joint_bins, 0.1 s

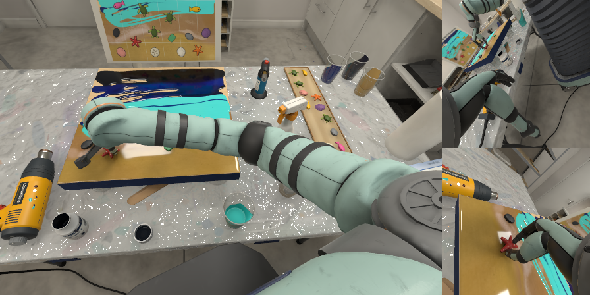R joints 61 12 -52 87 52 -96 78, 514 80 133, 0 0 -100, 94 35 0, 7, tips 13 27 104, 13 56 105, 6 37 55. L joints -21 67 21 90 139 -99 -53, 271 518 101, -7 -3 -100, -41 91 0, 81, tips 13 16 100, 18 -95 101, 3 -95 102. Torso joints 258. Base. Head -25 50. Camera 117 -30 613, 49 -27 -83, -42 -91 5

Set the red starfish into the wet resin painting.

127 128 128 128 127 129 128 0 128 128 128 128 128 128 128 128 128 128 128 128 128 128 128 128 255 128 128 128 128 128 128 128 128 128 128 128 128 128 128 128
